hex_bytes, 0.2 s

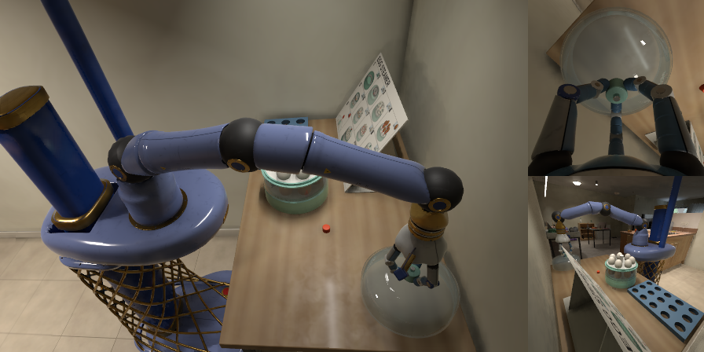R 228 666 383, 0 100 0, -33 0 94, 25, tips 0 -19 146, 18 11 146, -19 12 146. Base. Camera 780, -9 67 74, 99 13 0

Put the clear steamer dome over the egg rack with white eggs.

80C82C71E800800800ED5800800800800800800800800800800800800
